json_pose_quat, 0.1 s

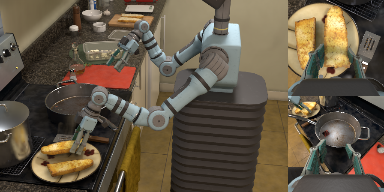R 504 -67 187, 49 58 -65, 78 -63 2, 58. L 557 411 52, 42 19 -88, 41 -91 0, 62. Camera 67 1726 1025, 14 -87 -48, -99 -16 0
{"right": {"position": [0.504, -0.067, 0.187], "rotation": [0.173, -0.818, -0.395, -0.381], "gripper": 0.058}, "left": {"position": [0.557, 0.411, 0.052], "rotation": [0.051, -0.949, -0.204, -0.234], "gripper": 0.062}}

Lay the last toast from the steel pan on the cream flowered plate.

{"left": {"position": [0.559, 0.414, 0.036], "rotation": [0.060, -0.945, -0.220, -0.234], "gripper": 0.090}}
